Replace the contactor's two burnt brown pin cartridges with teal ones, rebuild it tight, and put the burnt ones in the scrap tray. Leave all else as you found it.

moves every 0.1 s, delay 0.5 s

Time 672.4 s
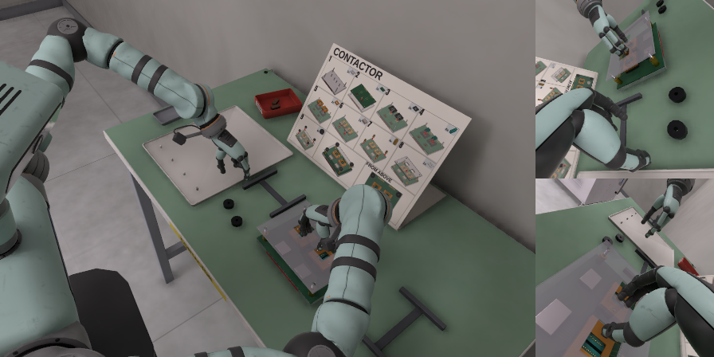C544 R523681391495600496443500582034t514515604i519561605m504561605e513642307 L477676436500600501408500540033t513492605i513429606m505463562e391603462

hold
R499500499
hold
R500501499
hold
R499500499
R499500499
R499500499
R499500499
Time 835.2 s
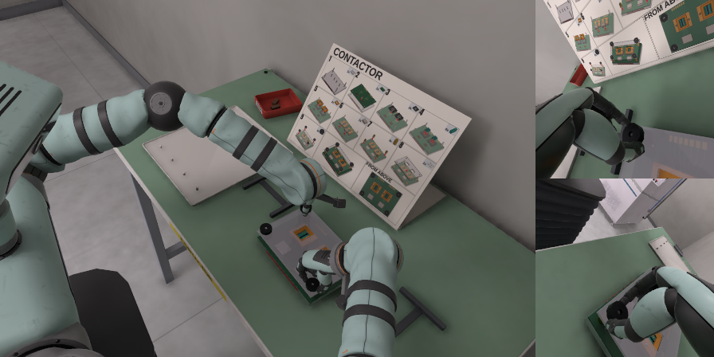C544 R521682364500600499430500571012t512522604i513556605m506537557e514629280 L520682416499600500479500402012t513479604i513445605m506463558e448607415

R498498499500542500500t501512497i501488497 L498499500499543499500
R498498499500542499500t502513497i502487497 L498499500499543500500m500499499
R499498500500543499500t502512497 L498499500499543500500
R499498500501543499500 L498499500499542500500
R499498500500543499500i501487496 L498499500499542500500t499488497i503516495
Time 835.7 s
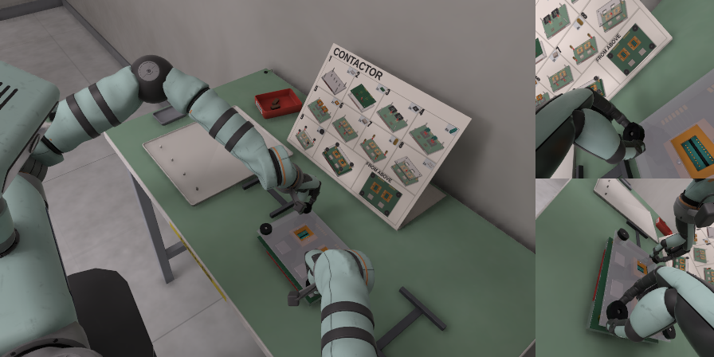C544 R521682364499600499492501600012t512523604i513557605m506537554e512621271 L520682415499600501421499438012t514478604i513444606m506463555e440606431

R499498500499543499500 L498499500499543500500
R499498500499543499500e504490540 L498500500499543500500
R499498500499543499500e501487544 L498500500499543499500
R499498499499537499500e498488540 L498499499499537499500
R499498499499527500500 L498499499500527500500
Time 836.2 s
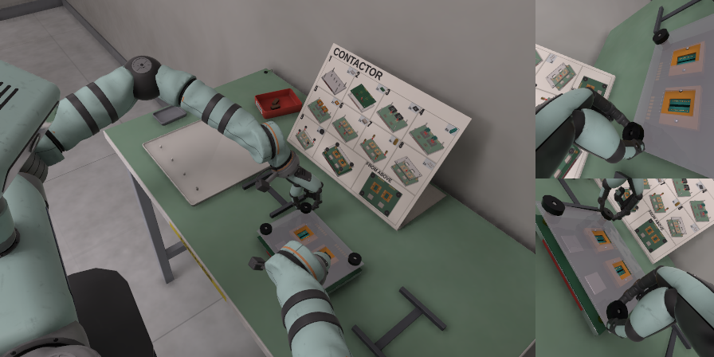C544 R520682363499600501573501568011t512523604i514557605m506538553e513616278 L520682415499600502403499523012t513478604i512444606m506462553e431620446

R499498499499517500500 L497499499501517500500
R499498499499508500500t503509498i501493499 L497499499501507500500
Rt503506499i500496499
R499498500499500499500 L498499500500500500500
Rm500500501
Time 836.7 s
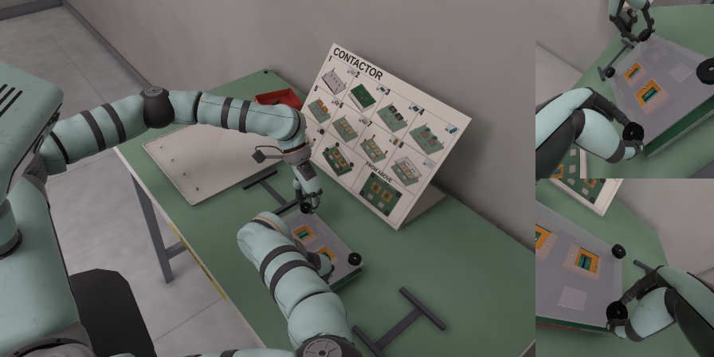C544 R520682364499600502600500505012t512522604i513556605m506538553e513611294 L520682415501600500441500581012t513478604i513444606m506462553e436633442

Rt501507498
Rt500503499i500498499 Lt501494499i501508498
Rt500501500i501500500m500500499 Lt500501500i500501500
Rt500499500i500501500m500500499 Li500499500
Rt500499500i500502500 Lt500501500i500499500
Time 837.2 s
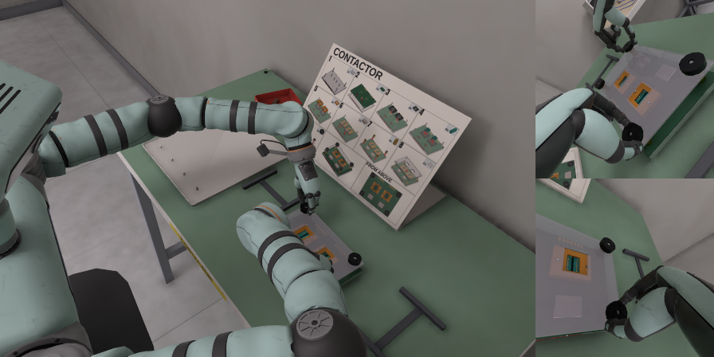C544 R520682363500600501599500489013t513522605i513556605m506538553e512609299 L520682414501600500454500589012t512478604i513444606m506462553e439635438

Rt501498500i500502500 Lt500502500i500498500
Rt501497500i500503500 Lt500503500i500498500
Rt500495500i500504500m500499503 Lt500506500i500494500m500501503
Ri500504500m500500505 Lm500500505
Rm500500505 Lt501503500i500497499
Rm500500505 Lm499500505
Rm500499504 Lm499501504
Rm500499504 Lm500501504
